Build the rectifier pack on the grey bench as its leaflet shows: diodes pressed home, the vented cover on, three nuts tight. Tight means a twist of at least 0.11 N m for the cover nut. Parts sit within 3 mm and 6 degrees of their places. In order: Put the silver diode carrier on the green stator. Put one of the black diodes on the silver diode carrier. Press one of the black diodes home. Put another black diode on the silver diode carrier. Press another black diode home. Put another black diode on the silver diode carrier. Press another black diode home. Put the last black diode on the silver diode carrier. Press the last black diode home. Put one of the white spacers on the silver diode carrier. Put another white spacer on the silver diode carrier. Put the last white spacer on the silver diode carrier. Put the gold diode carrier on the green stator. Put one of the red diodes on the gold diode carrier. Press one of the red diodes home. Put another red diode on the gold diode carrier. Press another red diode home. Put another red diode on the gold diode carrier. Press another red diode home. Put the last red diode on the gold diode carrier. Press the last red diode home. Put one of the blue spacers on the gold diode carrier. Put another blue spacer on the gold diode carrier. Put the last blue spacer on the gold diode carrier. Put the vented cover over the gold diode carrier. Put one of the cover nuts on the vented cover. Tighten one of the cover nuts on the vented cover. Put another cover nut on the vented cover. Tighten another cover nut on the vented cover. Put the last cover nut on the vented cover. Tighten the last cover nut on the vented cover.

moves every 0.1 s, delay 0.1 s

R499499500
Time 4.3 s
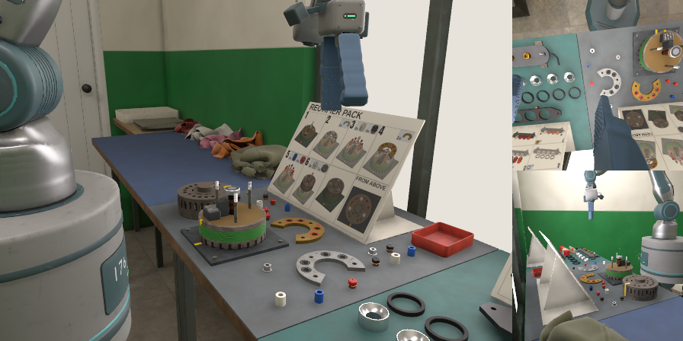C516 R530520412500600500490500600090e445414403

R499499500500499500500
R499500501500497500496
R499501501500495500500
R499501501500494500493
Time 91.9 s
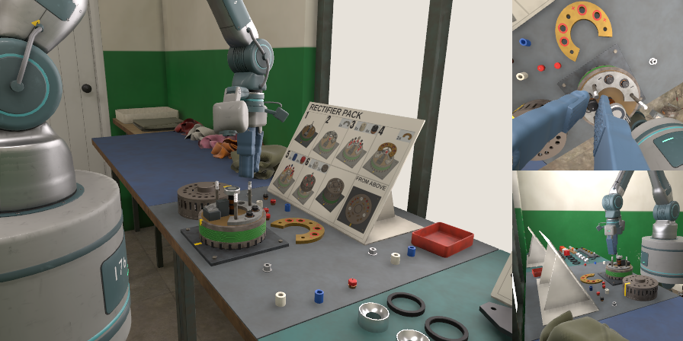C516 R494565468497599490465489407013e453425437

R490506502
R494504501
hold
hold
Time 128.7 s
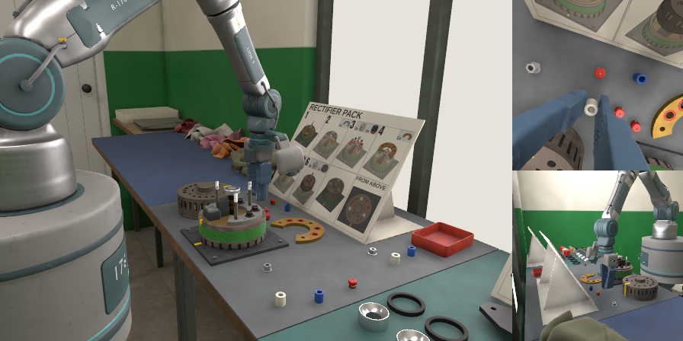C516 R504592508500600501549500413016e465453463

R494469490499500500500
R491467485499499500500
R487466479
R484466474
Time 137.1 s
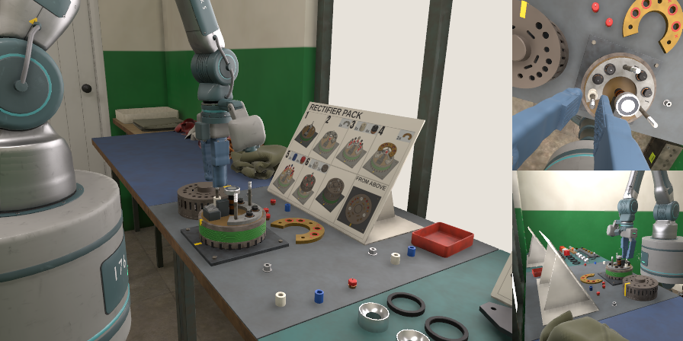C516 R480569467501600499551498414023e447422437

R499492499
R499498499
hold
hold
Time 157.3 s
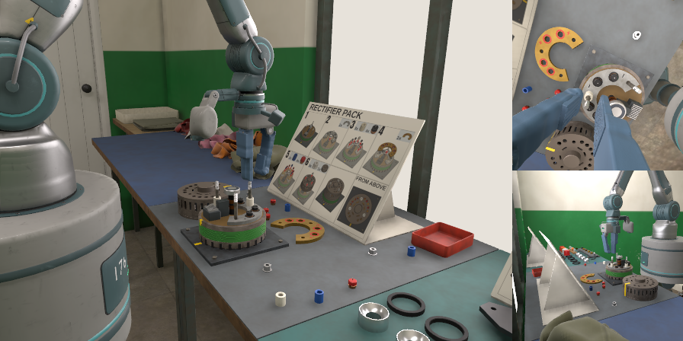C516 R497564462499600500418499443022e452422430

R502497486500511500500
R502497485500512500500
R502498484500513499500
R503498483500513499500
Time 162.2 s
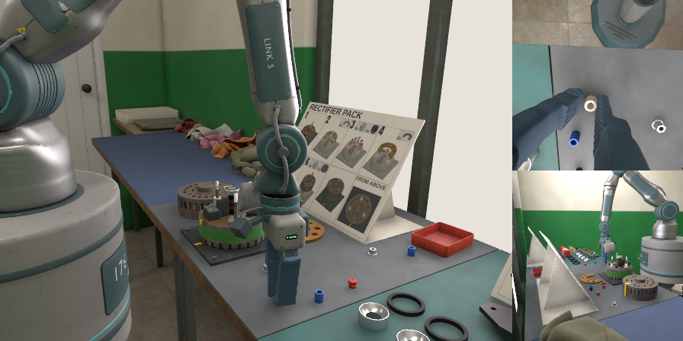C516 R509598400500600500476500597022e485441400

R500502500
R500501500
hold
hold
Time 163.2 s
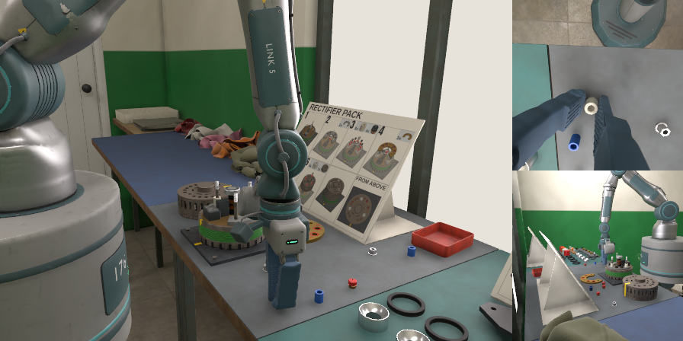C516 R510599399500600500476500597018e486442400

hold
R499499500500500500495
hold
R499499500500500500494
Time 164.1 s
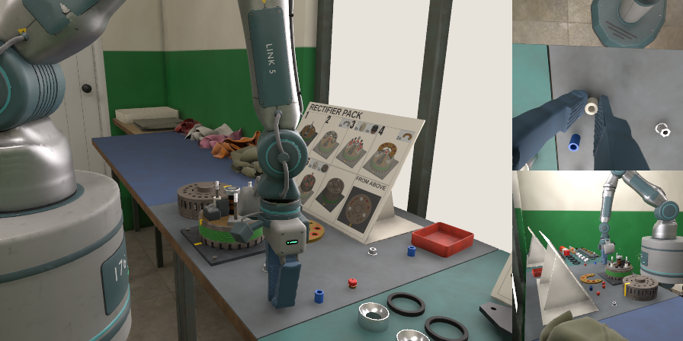C516 R510599399500600500476500597015e486442399

R499482501
R498480501
R498476503
R496472506
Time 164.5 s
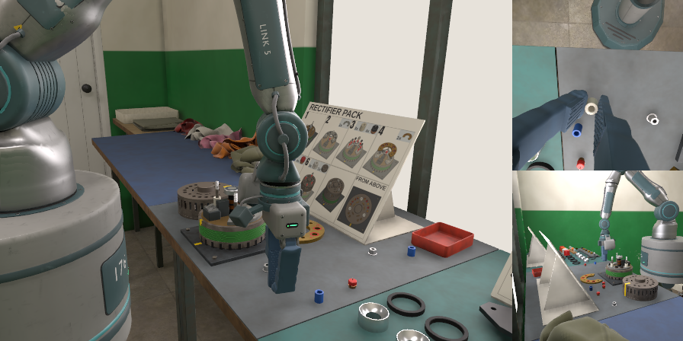C516 R509591400500600500476500597015e481437400

R494469513
R491468519
R488467527501500501500
R486468532
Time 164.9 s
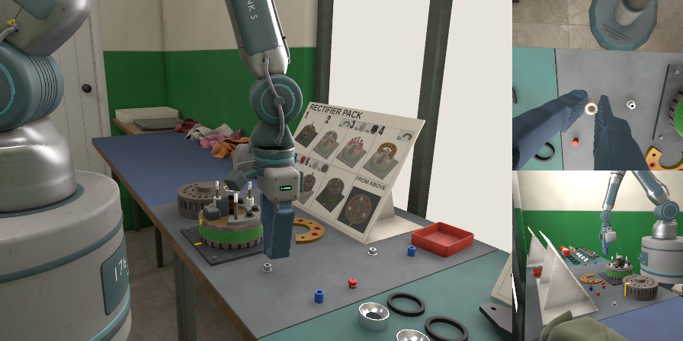C516 R507578406500600500476500597015e470428403

R485470537
R483473539
R482478541
R482483541
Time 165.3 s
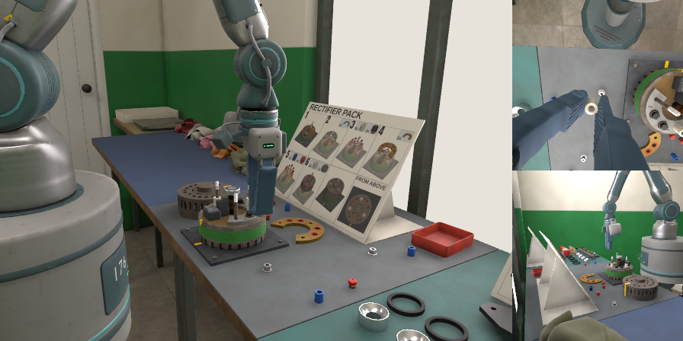C516 R501566422500600500476500597015e457420410

R482489540
R483494537
R486498533
R488500529
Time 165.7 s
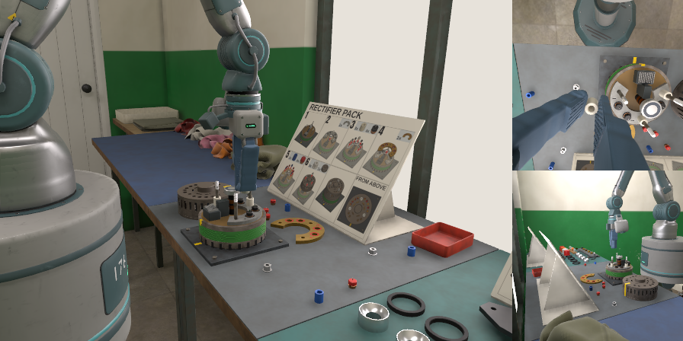C516 R494562438500600500476500597015e449417417

R490502523
R492503518502500500500
R494505513
R495507509
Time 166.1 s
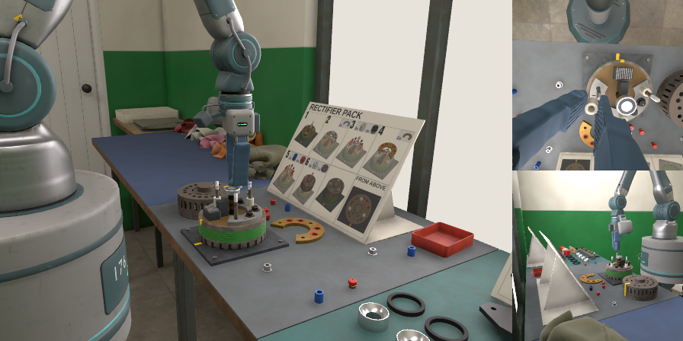C516 R490564448500600501476499597015e448417422

R497505505
hold
hold
R499499498
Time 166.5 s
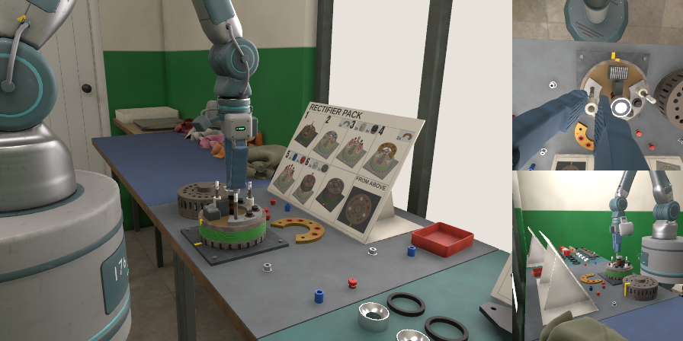C516 R489566450500600501476499597015e449419424

hold
hold
hold
R500499499
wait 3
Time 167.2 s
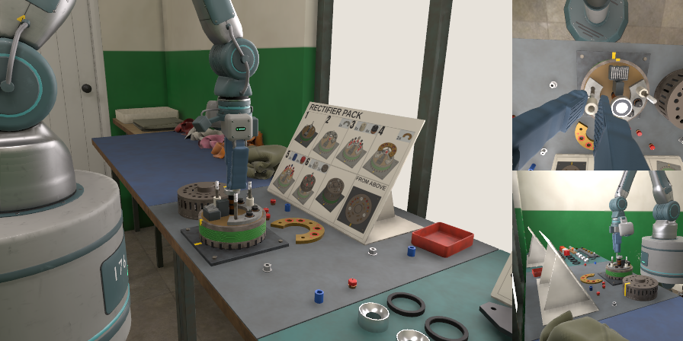C516 R490566450500600501476499597015e449419424

R499499498
R498500498
hold
R498501499
hold
R499500499
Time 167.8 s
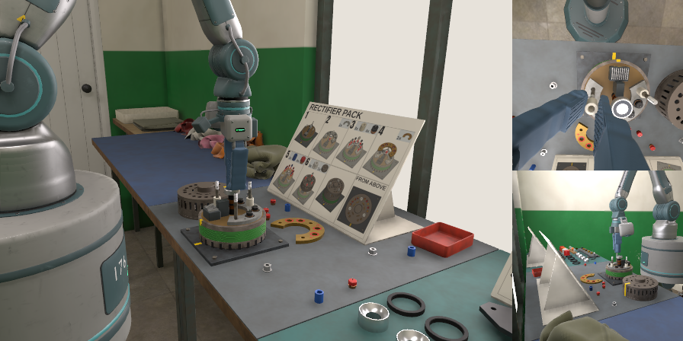C516 R489566449500600501476499597015e450419424

hold
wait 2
R499500499500501500500
R499501499
R500501499
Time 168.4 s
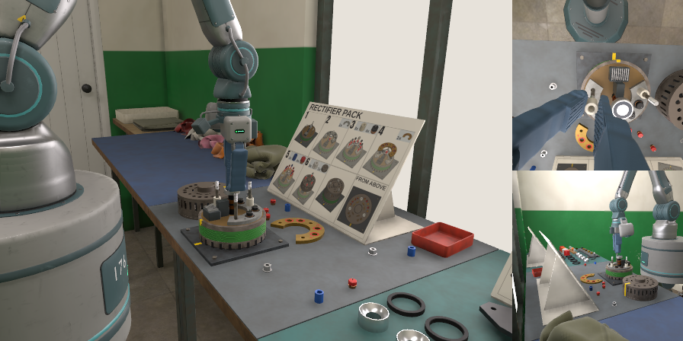C516 R489567449500600501477499597015e450419425

R500500499
R499500499
R499501499
R499501499
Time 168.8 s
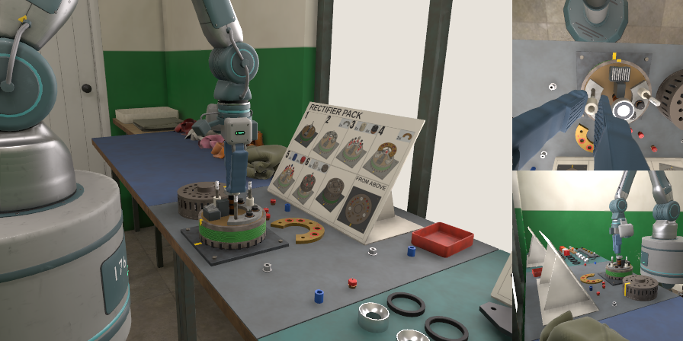C516 R489568449500600501477499597015e451420425

R499501499
R499502499
R499503499
R499504499
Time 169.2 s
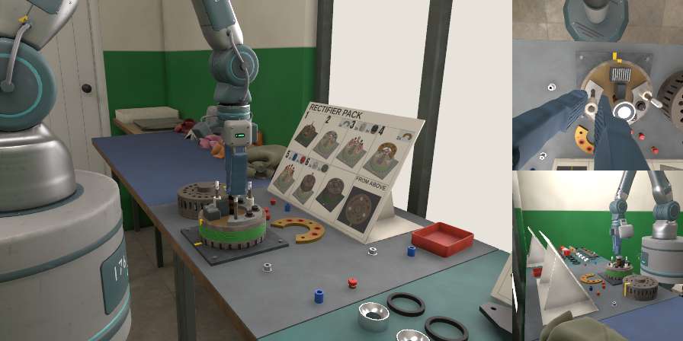C516 R489569449500600501477499597015e451420425

R499504499
R499504499
R499503499
R499503499
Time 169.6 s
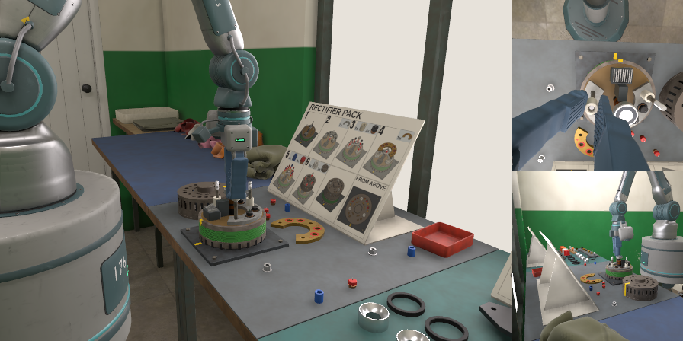C516 R489571449500600501477499597015e453421427

R499503499
R499504499
R499504499
R499504499
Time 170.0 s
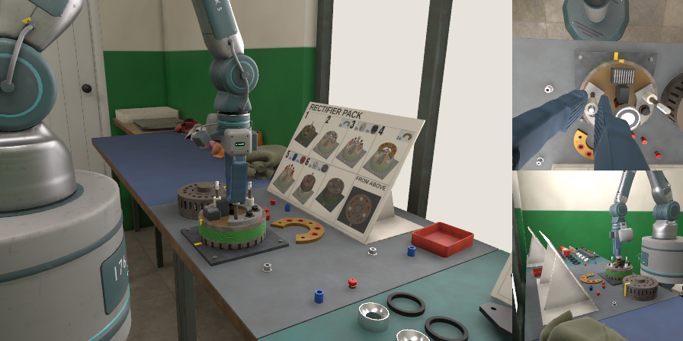C516 R489573449500600501477499597015e455422427

R500503499
R500503499
R499503499
R499504499
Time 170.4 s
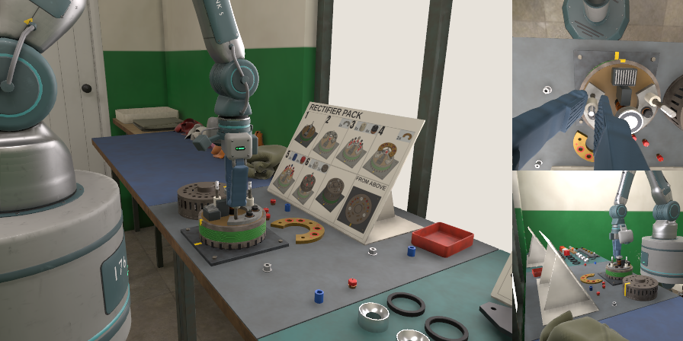C516 R489575449500600501477499597015e456424428

R499504499
R499503499
R499503499
R499504499
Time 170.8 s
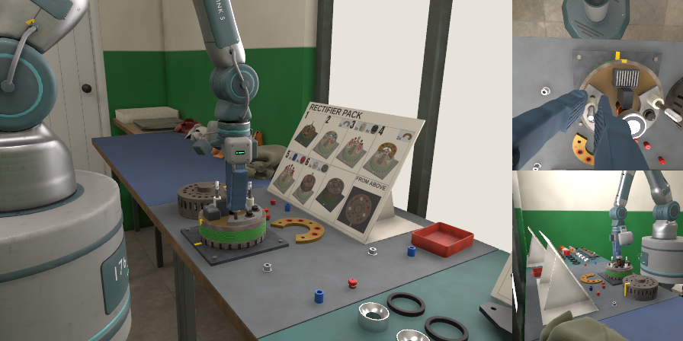C516 R489577449500600501477499597015e458425429

R499504499
R499504499
R499504499
R499503499
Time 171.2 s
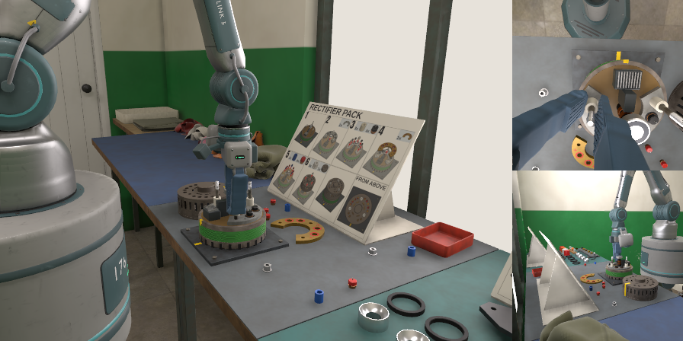C516 R489579449500600501477499597015e460426430

R500502499
R499502499
hold
hold
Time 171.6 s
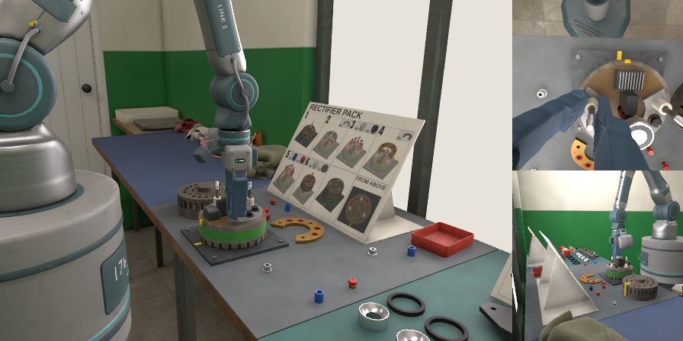C516 R489581449500600501477499597015e461427431

hold
R499499499500500500515
R500499499500500500507
hold
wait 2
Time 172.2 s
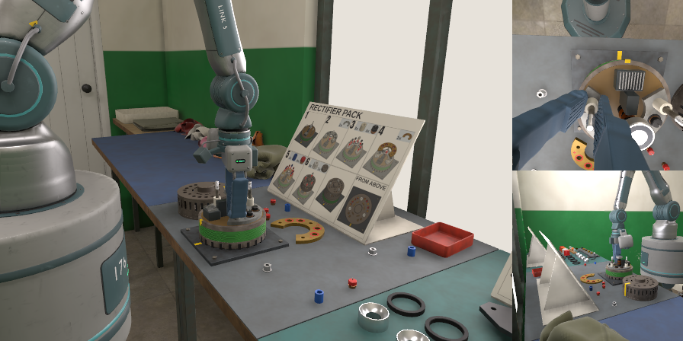C516 R489581449500600501477499597015e461427431

hold
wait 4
R499498499
R499497499
R499494499
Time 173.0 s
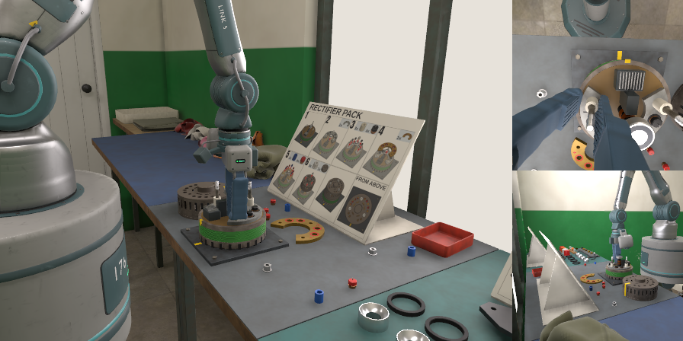C516 R489581449500600501477499597023e461427431

R499491499
R499488499
R499484498
R499481498
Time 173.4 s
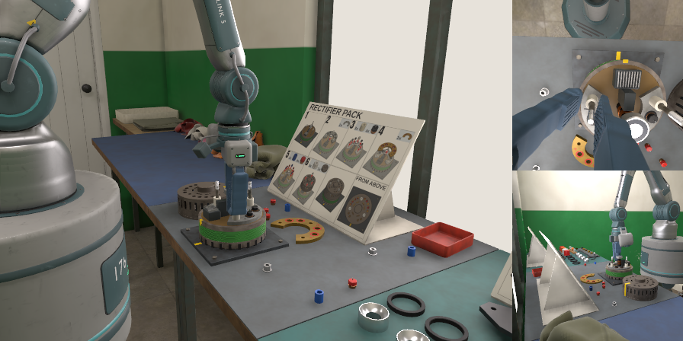C516 R489578449500600501477499597023e459425430

R500480498
R500480499
R499481499
R499485499
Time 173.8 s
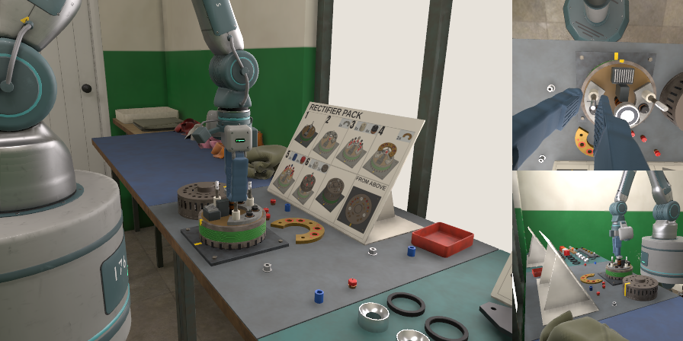C516 R489570449500600501477499597023e453421426

R499492499
hold
hold
hold
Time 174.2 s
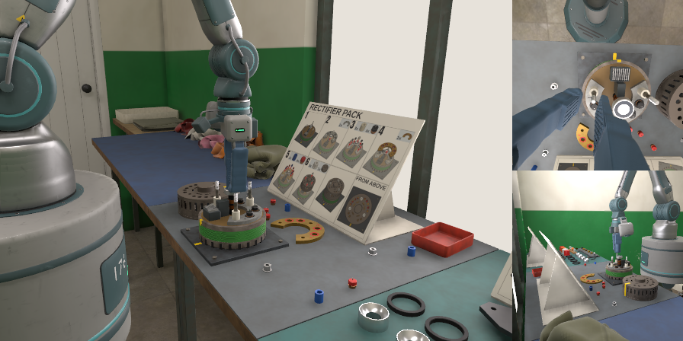C516 R489566449500600501477499597023e450419424

R502495500500499500500
R506491502500498500500
R511491504500495500500
R515494506501491500500
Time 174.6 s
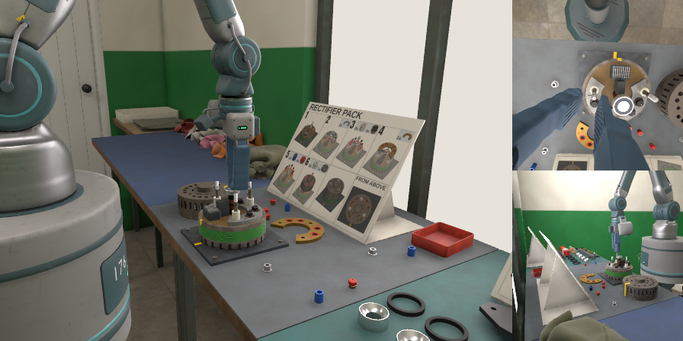C516 R491565449499600501476499597023e449419424

R520496508501489500500
R524498510501488501510
R529500512501487501500
R533504514501486500520
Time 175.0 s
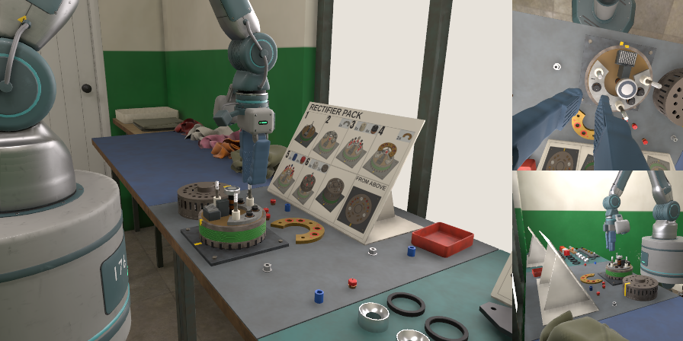C516 R499563453498600502461497592023e453421425

R536510515501485500500
R537516516502484500500
R535522514502483500500
R531526512501483500500
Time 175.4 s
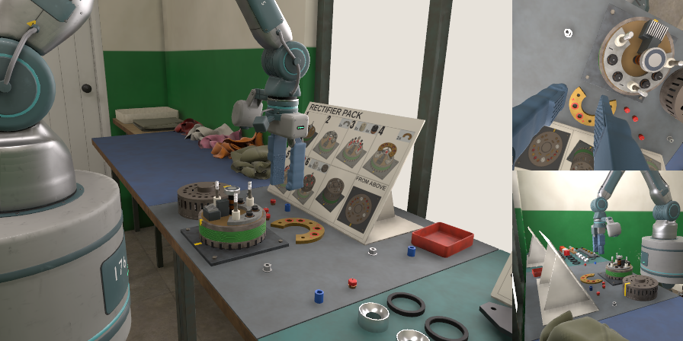C516 R515568460497600503442495581043e464429429

R526528510501484500500
R522529509501486500500
R516528506502487500500
R509527503501488500500
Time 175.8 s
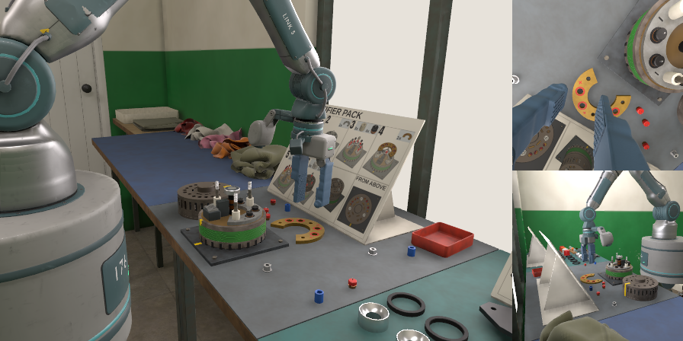C516 R527580465494600503424494565043e477442435

R504523501501489500500
R501519501501490500500
R500514500501494500500
R499511499500497499500
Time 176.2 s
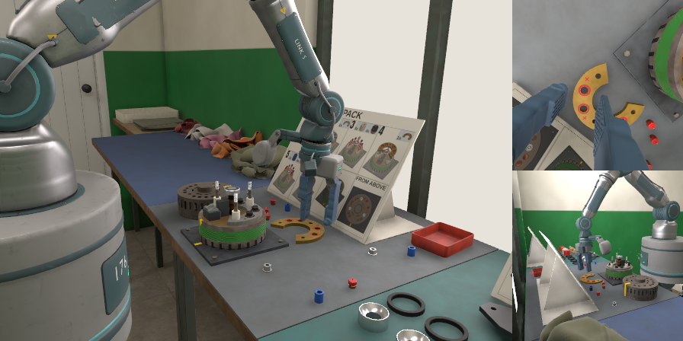C516 R530591466493600504414492551043e483450437

R499506499500499499500
hold
hold
hold
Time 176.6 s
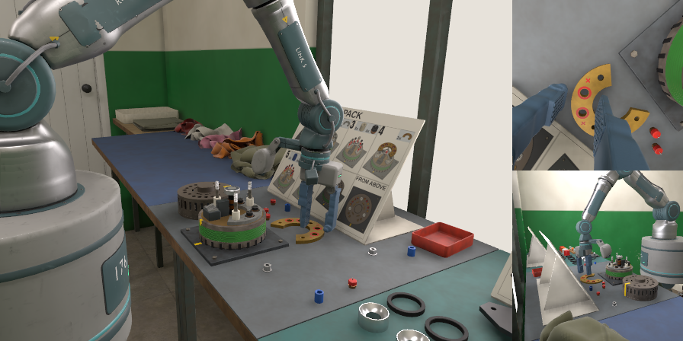C516 R530594466493600503413492549043e484452438

hold
R499499499
hold
R500500500
R500502500
R500504499
R500505499
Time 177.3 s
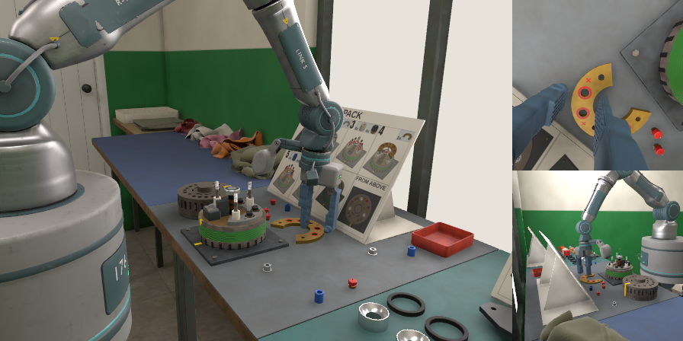C516 R530595466493600503413492549043e485453439

R499504499
R499503499
R499503499
R500502499
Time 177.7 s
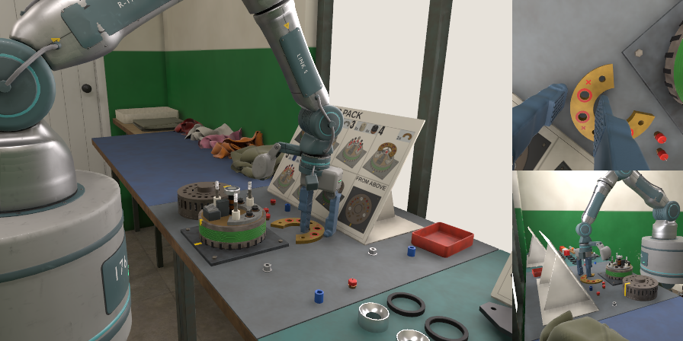C516 R530597466493600503413492549043e486455439

R500501499
R499501499
R499501499
hold
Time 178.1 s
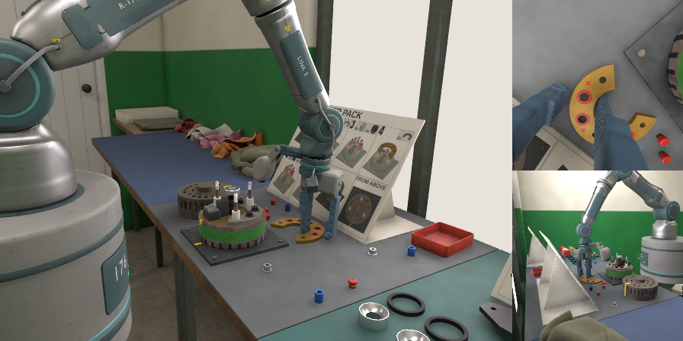C516 R530599466493600503413492549043e486456439

R500500500
hold
R499500499
hold
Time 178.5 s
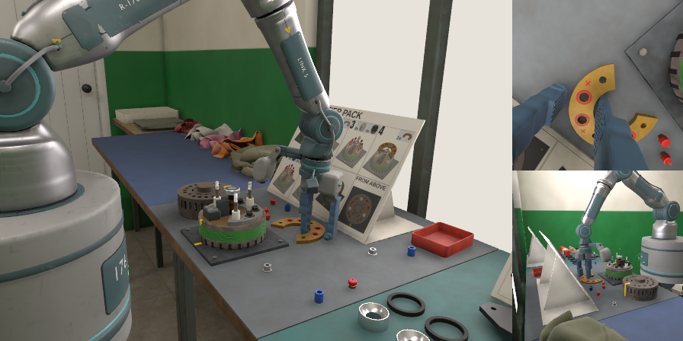C516 R531599466493600503413492549043e486456439

hold
R499499499
hold
R499500499
hold
R499499499
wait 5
R499499499500500500495
hold
